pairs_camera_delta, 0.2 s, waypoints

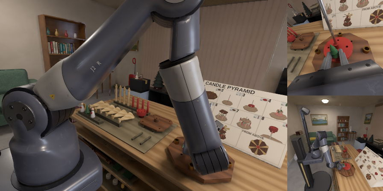R 207 195 535, 27 25 93, 93 17 -32, 26. Base. Camera 1287, 7 -95 -30

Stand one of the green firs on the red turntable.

grip=+16 | base forward=+0 left=+0 turn_left=+0.0
